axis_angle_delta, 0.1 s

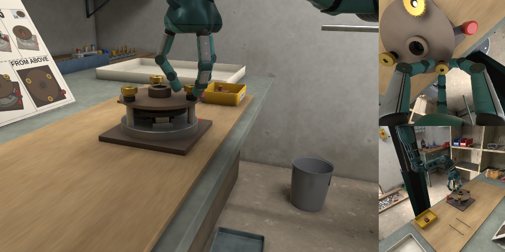R 367 232 115, 0 0 -100, -87 -50 0, 35, tips 0 -26 152, 23 13 153, -22 13 152. Base. Camera 21 681 237, 58 -74 -34, -78 -62 2

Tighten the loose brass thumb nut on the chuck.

position: 0.8 -1.3 0.0; rotation: 0.00 0.00 -1.00 4.0; gripper: 3.5; thumb: 0.0 0.0 0.0; index: 0.0 0.0 0.0; middle: 0.0 0.0 0.0
base: 0.0 0.0 0.0
